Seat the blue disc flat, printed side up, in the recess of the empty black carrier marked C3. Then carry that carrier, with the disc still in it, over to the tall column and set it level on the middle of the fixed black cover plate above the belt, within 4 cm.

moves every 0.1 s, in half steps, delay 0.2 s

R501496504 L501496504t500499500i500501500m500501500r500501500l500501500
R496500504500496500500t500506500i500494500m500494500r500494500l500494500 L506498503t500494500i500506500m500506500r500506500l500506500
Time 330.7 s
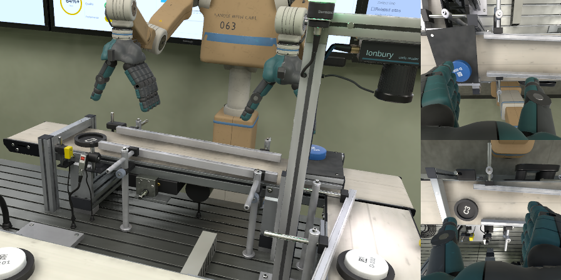C520 R430579550500600501596500473157t500404681i543593684m514593684r486593684l457593684e442540628 L547579520500600501404500527156t500597680i543407683m514407683r486407683l457407683e579542592

R489506505500490500500t500511500i500489500m500489500r500489500l500489500 L516500499499502501500t500488500i500512500m500512500r500512500l500512500
R477514505499484499500t500511500i500489500m500489500r500489500l500489500 L523504498497504500500t500488500i500512500m500512500r500512500l500512500
R467520506499476499500t500510499i500489500m500489500r500489500l500489500 L527504496t500490500i500511500m500511500r500511500l500511500
R460524508499472499500t500509499i500489500m500489500r500489500l500489500 L534506495499502499500t500490499i500511500m500511500r500511500l500511500
R457526508497470500500t500509499i500490499m500490499r500490499l500490499 L541510494499504499500t500490500i500511500m500511500r500511500l500511500
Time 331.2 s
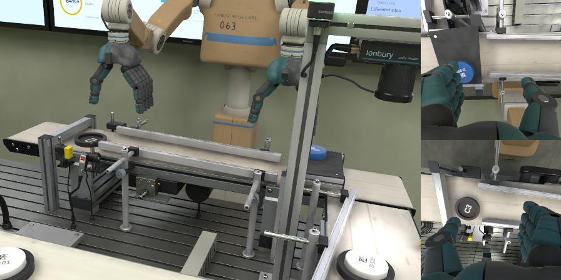C520 R426582550501600500598499483142t500414681i543582684m514582684r486582684l457582684e440540629 L551581519500600500404500529140t500585681i543419684m514419684r486419684l457419684e581543592

R457528508497468500500t500510499i500491499m500491499r500491499l500491499 L545512492497506500500t500490500i500511500m500511500r500511500l500511500
R456528509497468500500t500505500i500496500m500496500r500496500l500496500 L547510491497506500500t500490500i500511500m500511500r500511500l500511500
R457526508497468500500t500504500i500498500m500498500r500498500l500498500 L548510492497504500500t500490500i500511500m500511500r500511500l500511500
R457526508499468499500t500501500i500499500m500499500r500499500l500499500 L547512494497504500500t500490500i500504500m500504500r500504500l500504500
R459524506499470499500t500505500i500497500m500497500r500497500l500497500 L538508494497504500500t500491500i500504500m500504500r500504500l500504500
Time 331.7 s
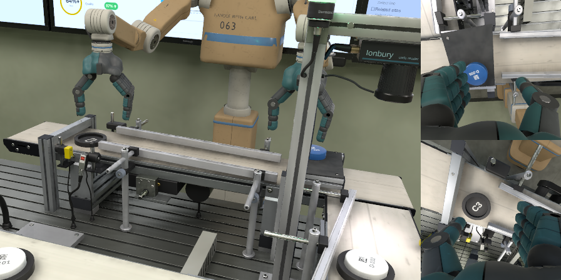C520 R414590551502600500599498513117t500426681i543569683m514569683r486569683l457569683e435539631 L562584516500600498406501533110t500572681i543436684m514436684r486436684l457436684e588544592

R460524508497472500500t500501500i500499500m500499500r500499500l500499500 L531506495497504500500t500499500i500501500m500501500r500501500l500501500
R467520509497478500500t500505500i500498500m500498500r500498500l500498500 L526504498t500493500i500505500m500505500r500505500l500505500
R479512509497484500500t500501500i500501500m500501500r500501500l500501500 L523502498499502499500t500497500i500502500m500502500r500502500l500502500
R490502507499490501500 L516500499
Ri500501500m500501500r500501500l500501500 Lt500494500i500503500m500503500r500503500l500503500
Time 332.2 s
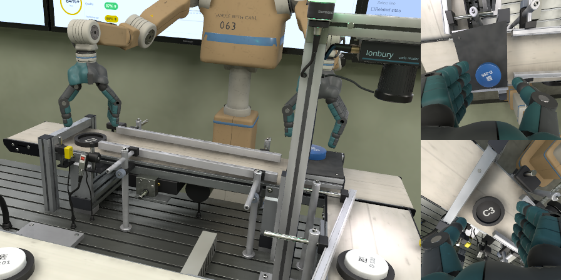C520 R403598552504600500592497539112t500429681i543567683m514567683r486567683l457567683e431534631 L571587513500600496407501536096t500563681i543442684m514442684r486442684l457442684e595545593

Lt500499500i500499500m500499500r500499500l500499500
Lt500497500i500501500m500501500r500501500l500501500
Lt500501500i500498500m500498500r500498500l500498500
hold
L501496504
R504494510 L501494507
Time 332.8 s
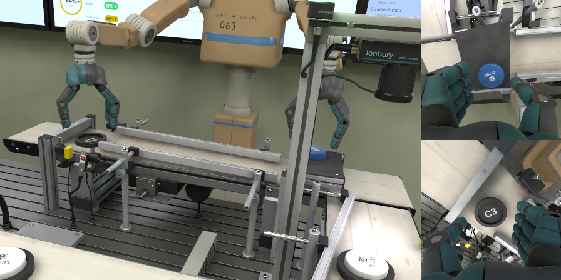C520 R402599552503600499591497541113t500429681i543568683m514568683r486568683l457568683e430534631 L573588513500600496407502537092t500560681i543443684m514443684r486443684l457443684e596545593

R504492510 L501492507
hold
hold
hold
R501512504497500500500 L499508501i500501500m500501500r500501500l500501500
R503528503 L499520501i500499500m500499500r500499500l500499500
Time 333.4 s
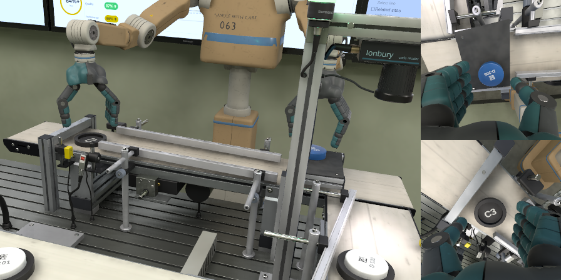C520 R402598552503600499591497541113t500429681i543568683m514568683r486568683l457568683e430534631 L573587514500600496407502537093t500561681i543442684m514442684r486442684l457442684e596545593

R504544504499500499500 L497532503t500496500i500502500m500502500r500502500l500502500
R504550504 L499536501t500499500
R506542506 L500530503t500498500i500501500m500501500r500501500l500501500
R505524509497500500500 L501518504t500490499i500504500m500504500r500504500l500504500
R505508511 L501506504t500500499i500500499m500500499r500500499l500500499
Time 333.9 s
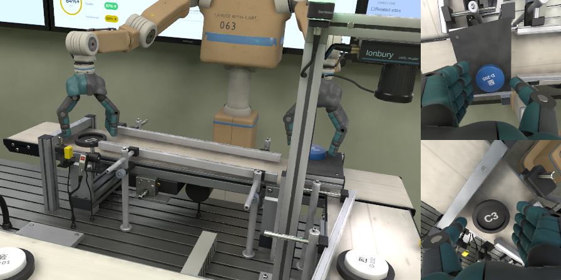C520 R402608552504600499591497541113t500429681i543568683m514568683r486568683l457568683e432533630 L572594513501600496407502537091t500559681i543443684m514443684r486443684l457443684e595547594

Lt500492500i500504500m500504500r500504500l500504500
Lt500502500i500501500m500501500r500501500l500501500
hold
hold
R504498513
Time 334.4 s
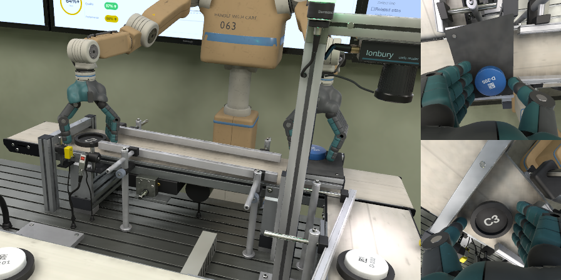C520 R402612551503600497591498541113t500429681i543568683m514568683r486568683l457568683e433533629 L572597513500600496407502537083t500554681i543446684m514446684r486446684l457446684e595548595

Rt500505500i500494500m500494500r500494500l500494500 Lt500494500i500506500m500506500r500506500l500506500
Rt500510500i500489500m500489500r500489500l500489500 Lt500489500i500511500m500511500r500511500l500511500
Rt500512500i500488500m500488500r500488500l500488500 Lt500498500i500501500m500501500r500501500l500501500
R505496514t500503500i500501500m500501500r500501500l500501500 Lt500493499i500502500m500502500r500502500l500502500
Rt500508500i500499500m500499500r500499500l500499500 Lt500489498i500503499m500503499r500503499l500503499
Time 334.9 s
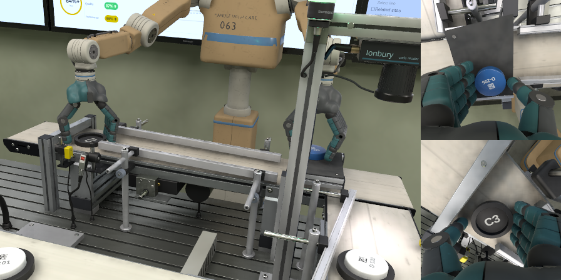C520 R402612551503600497591499541102t500433680i543561683m514561683r486561683l457561683e433533629 L572597513500600496407502537073t500551681i543452684m514452684r486452684l457452684e595548595

Rt500512500i500497500m500497500r500497500l500497500 Lt500485497i500507499m500507499r500507499l500507499
Rt500514500 Lt500488498
Rt500516500i500493500m500493500r500493500l500493500 Lt500487498i500507499m500508499r500508499l500507499
Ri500492500m500492500r500492500l500493500
Rt500515500l500492500
Ll500507500
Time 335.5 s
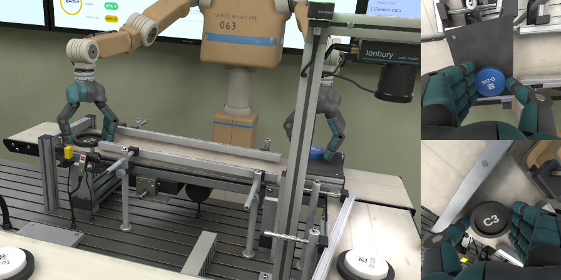C520 R402612550503600497591498541094t500438680i543558684m514558684r486558684l457558684e433533629 L572597513500600496407502537068t500547680i543453683m514453683r486453683l457453683e595548595

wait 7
R508478514 L499486504
R514456512 L499476504
R528436503500504500500 L497470503
R551432495500510500500 L494470503500502500500
R578452486500518500500 L487470501
R597472482500526500500 L483470500
